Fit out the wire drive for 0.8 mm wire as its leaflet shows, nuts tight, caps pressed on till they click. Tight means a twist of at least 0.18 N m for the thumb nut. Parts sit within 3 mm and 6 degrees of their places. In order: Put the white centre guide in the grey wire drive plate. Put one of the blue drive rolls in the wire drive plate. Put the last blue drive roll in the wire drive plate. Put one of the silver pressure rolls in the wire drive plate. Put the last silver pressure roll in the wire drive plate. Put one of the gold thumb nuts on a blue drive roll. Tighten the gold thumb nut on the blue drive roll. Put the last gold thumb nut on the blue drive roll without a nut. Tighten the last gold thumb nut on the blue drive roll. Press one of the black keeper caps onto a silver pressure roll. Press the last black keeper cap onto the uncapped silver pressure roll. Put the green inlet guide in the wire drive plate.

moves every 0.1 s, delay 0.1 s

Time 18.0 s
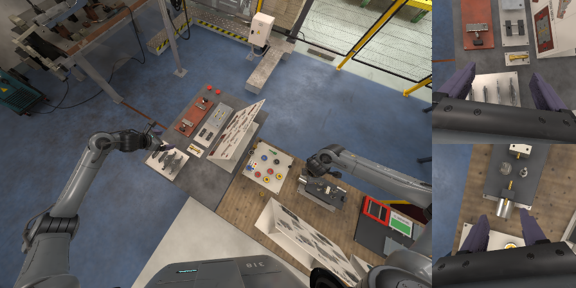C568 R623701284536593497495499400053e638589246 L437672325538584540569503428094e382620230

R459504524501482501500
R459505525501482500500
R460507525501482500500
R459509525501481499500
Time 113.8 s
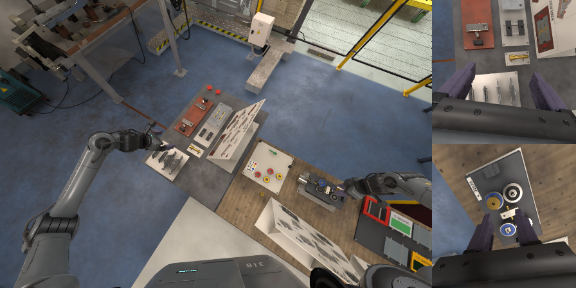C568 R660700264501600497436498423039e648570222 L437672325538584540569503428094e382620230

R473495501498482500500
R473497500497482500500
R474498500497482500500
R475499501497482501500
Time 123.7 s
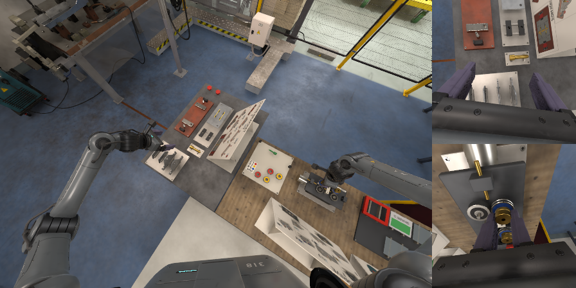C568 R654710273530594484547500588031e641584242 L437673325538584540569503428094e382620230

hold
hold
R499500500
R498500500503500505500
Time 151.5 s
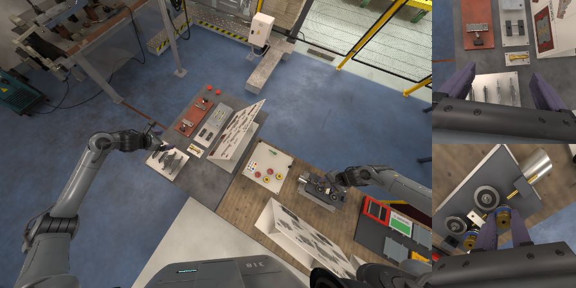C568 R653712274500600500463500593025e645583229 L437672325538584540569503428094e382620230

hold
hold
R500499499500500500514
R500499499500500500508
hold
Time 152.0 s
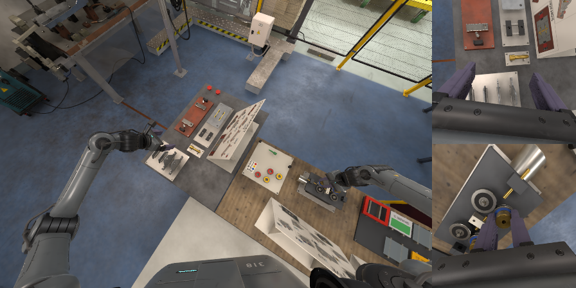C568 R653712274500600500466500594026e645583229 L437672325538584540569503428094e382620230

hold
R500500500500496500500
R499501501500478501500e500499504
R500500501500459501500
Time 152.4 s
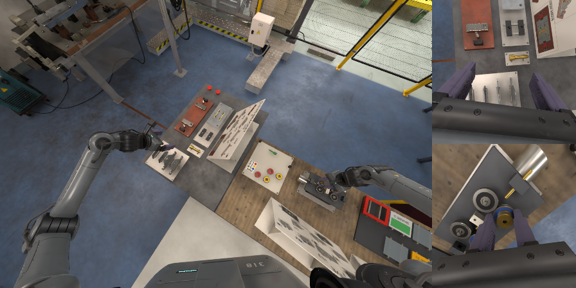C568 R653712274500600500453500588033e645582230 L437673325538584540569503428094e382621230

R500499501500451500500
R500500499500450500500
R499501500500449500500
R500500500500449500500
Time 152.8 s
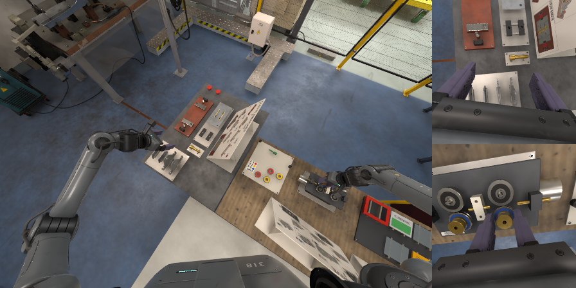C568 R653711274500600500405500530033e645581230 L437672325538584540569503428094e381620230

R500500500500449500500
R501500500500450500500
R500500500500450500500
R500500500500449500500
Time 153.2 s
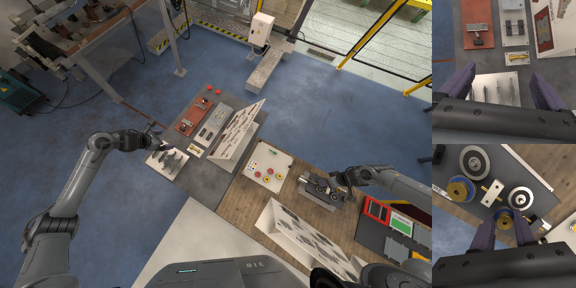C568 R653711274500600500411500454033e645581230 L437672325538584540569503428094e381620230

R500500500500449500500
R500500500500449500500
R500500500500449500500e499496503
R500500500500450500500
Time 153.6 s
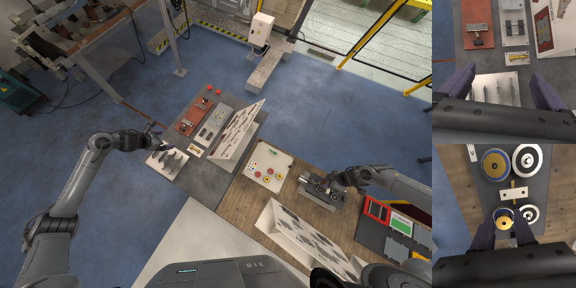C568 R653711274500600500470500405033e645580231 L437672325538584540569503428094e382620230

R500500501500450500500
R500500500500449500500
R500499500500449500500
R500500500500449500500
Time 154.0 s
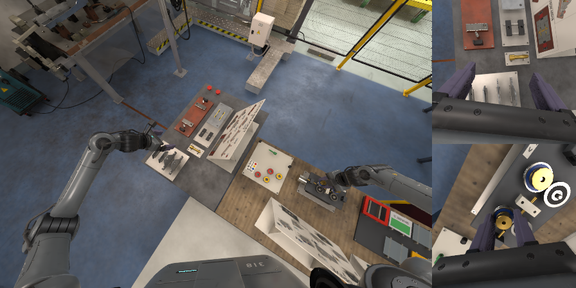C568 R653712274500600500546500411033e645581232 L437673325538584540569503428094e382621230

R500500500500449500500
R500500500500449500500
R500500500500450500500
R500500500500450500500
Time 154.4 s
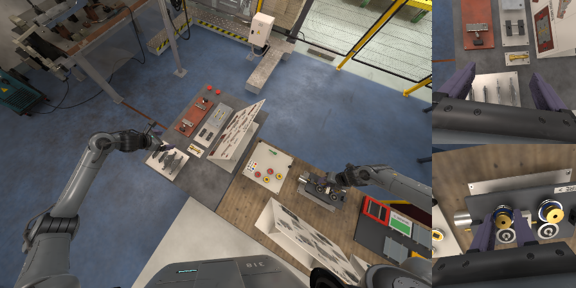C568 R653712274500600500592500461033e645581232 L437673325538584540569503428094e382620230

R500500500500449500500
R500500500500453500500
R500500500500471501500
hold
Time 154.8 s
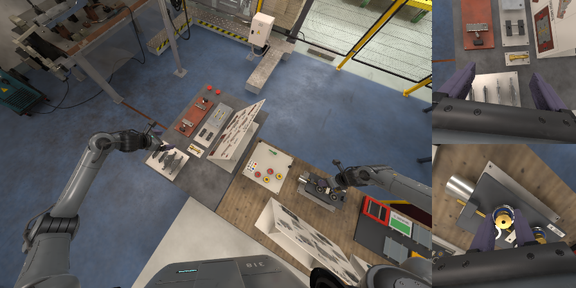C568 R653712274500600500594500533033e645580232 L437673325538584540569503428094e382620230

R500500500500499500500
R500500500500500500466
hold
hold
hold
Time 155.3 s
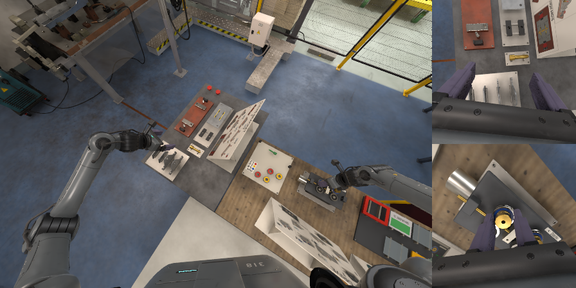C568 R653712274500600500594500534028e645580232 L437673325538584540569503428094e382620230

hold
hold
R501500500500504499500
R501500500500521499500
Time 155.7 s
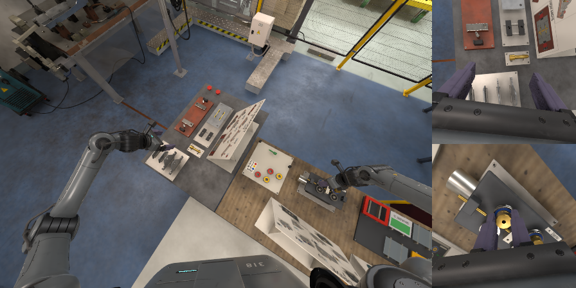C568 R653712274500600500595500532025e645581232 L437673325538584540569503428094e382620230

R501500500500539499500
R501500500500547499500
R501500500500549499500
R501500500500549499500
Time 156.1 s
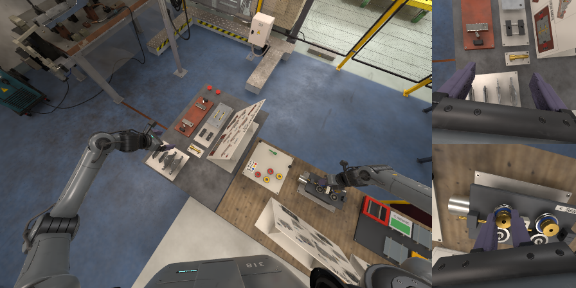C568 R652712274500600500594500466025e645581231 L437673325538584540569503428094e382620230

R501500500500549499500e500499502
R502500500500549499500
R502500500500548499500
R502500500500548499500
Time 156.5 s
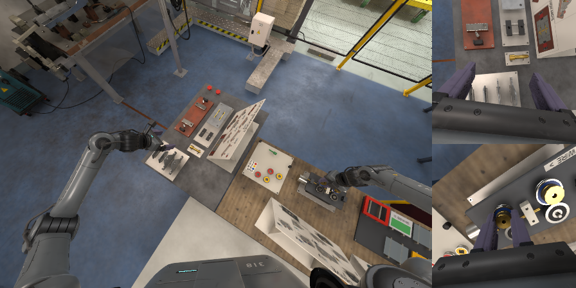C568 R652712274500600500545500411025e645580231 L437672325538584540569503428094e382620230

R502500500500549500500
R502500500500549500500
R502500500499549500500
R502500499499549500500
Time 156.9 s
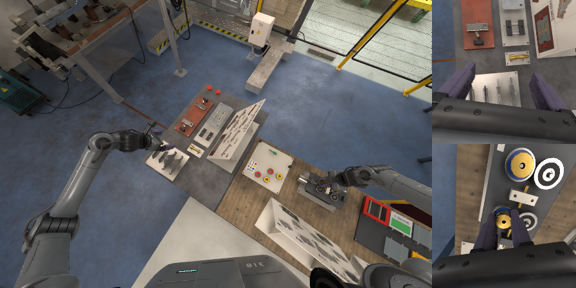C568 R652712274500600500472500404025e645581231 L437672325538584540569503428094e382620230

R502500499499545499500
R502500499499528499500
hold
R501500499500503500500
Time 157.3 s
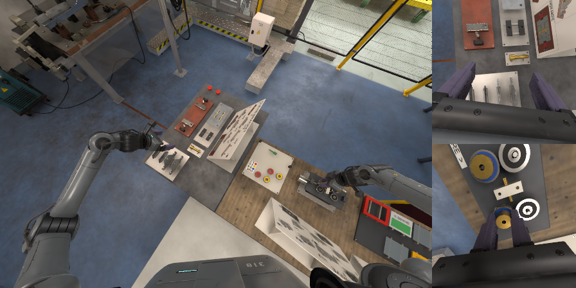C568 R652712274500600500435500424026e645582231 L437672325538584540569503428094e382620230

hold
hold
R501500499500501500515
R501500499500501500509
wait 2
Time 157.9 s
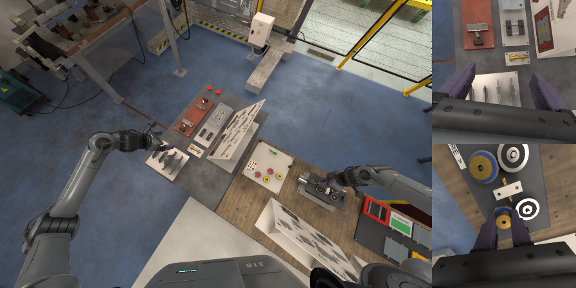C568 R653712274500600500434500425029e645581231 L437672325538584540569503428094e382620230

hold
hold
hold
hold
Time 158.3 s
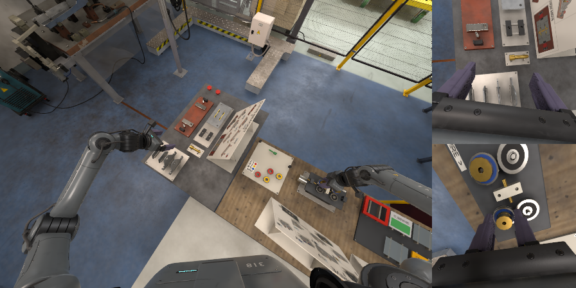C568 R653712274500600500434500425034e645581231 L437672325538584540569503428094e382620230

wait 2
R500490500
R499480501500498499495
R493473506500493496500
R482472512500489494500
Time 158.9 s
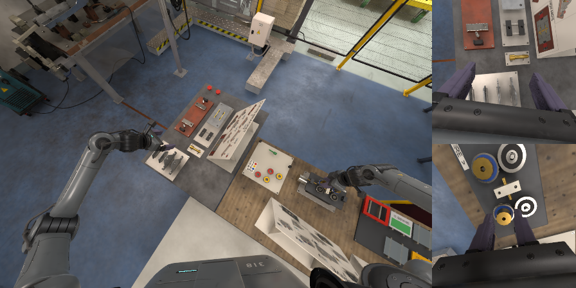C568 R652706274502600500436501423034e646577228 L437673325538583540569503428094e382620230

R474479517500486493500
R471489519500484493500
R469497520499484492500
R470502521499485492500
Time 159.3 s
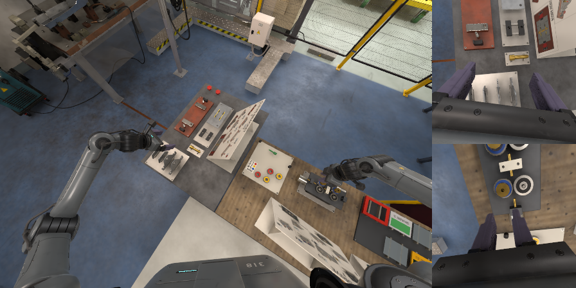C568 R641698282512599502455507411029e646578231 L437673325538584540569503428094e382620230

R471506520498485492500e491516525
R473508518498485492500
R474511519498485491500
R475516518497485491500
